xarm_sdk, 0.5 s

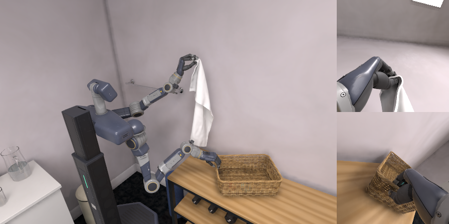R 414 -536 106, 20 -27 -94, 55 -76 34, 2, tips 15 40 122, 18 57 124, 4 58 124, -12 58 123, -27 62 109. L 509 -357 751, 67 -70 26, 17 -19 -97, 0, tips 14 -39 125, 21 -51 126, 3 -51 125, -12 -47 122, -28 -49 110. Camera -544 -1021 999, 68 60 -42, 63 -78 -8
right.set_servo_cartesian([413.7, -536.0, 106.4, 160.2, -0.3, 36.1])
right.set_gripper_position(21)
right.move_thumb(15.3, 39.9, 122.3)
right.move_index(18.3, 56.9, 123.9)
right.move_middle(3.8, 57.8, 123.6)
right.move_ring(-12.4, 57.7, 122.8)
right.move_little(-26.9, 61.8, 108.8)
left.set_servo_cartesian([509.2, -357.3, 751.4, -75.0, -0.4, -136.3])
left.set_gripper_position(0)
left.move_thumb(14.3, -38.8, 125.3)
left.move_index(21.4, -50.6, 125.7)
left.move_middle(3.0, -50.5, 125.3)
left.move_ring(-12.2, -47.0, 121.9)
left.move_little(-27.7, -48.8, 109.7)

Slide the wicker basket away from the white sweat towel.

right.set_servo_cartesian([412.8, -537.2, 105.0, 160.1, -0.2, 35.8])
right.set_gripper_position(0)
right.move_thumb(16.5, 60.0, 113.3)
right.move_index(20.3, 42.4, 117.6)
right.move_middle(4.2, 51.7, 121.1)
right.move_ring(-12.1, 55.1, 121.6)
right.move_little(-27.0, 61.7, 108.8)
left.set_servo_cartesian([508.8, -357.8, 751.5, -74.9, -0.4, -136.3])
left.move_thumb(19.4, -73.5, 108.4)
left.move_index(18.9, -30.7, 116.9)
left.move_middle(4.6, -41.3, 120.2)
left.move_little(-27.5, -49.7, 109.6)
